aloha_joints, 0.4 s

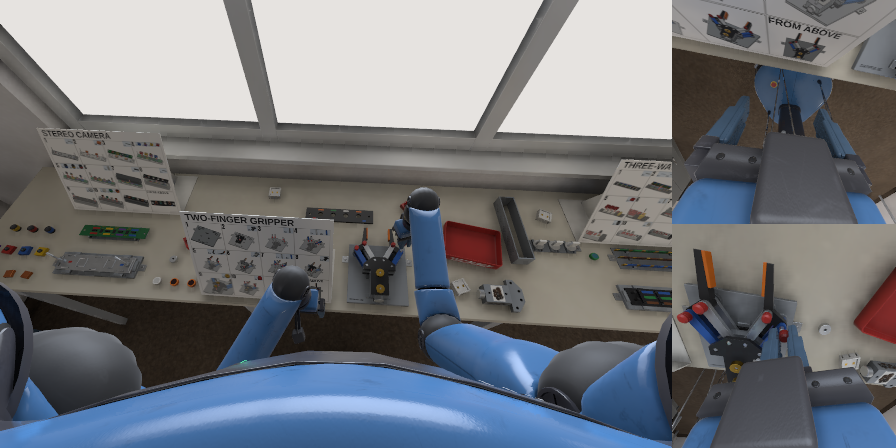R joints -1 12 90 0 -102 -17, 507 -209 96, 0 0 -100, 30 -95 0, 14. L joints -30 -19 124 0 -106 28, 282 98 112, 0 0 -100, -4 -100 0, 94. Torso joints 776. Base. Camera 97 2 886, 52 1 -86, 2 -100 0
[-0.525, -0.328, 2.172, 0.003, -1.843, 0.482, 1.00, -0.016, 0.201, 1.572, 0.000, -1.774, -0.293, 0.15, 0.776, 0.000, 0.000, 0.000]

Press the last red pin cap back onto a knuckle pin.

[-0.525, -0.328, 2.173, 0.003, -1.843, 0.482, 1.00, -0.025, 0.165, 1.571, 0.000, -1.735, -0.368, 0.10, 0.776, 0.000, 0.000, 0.000]
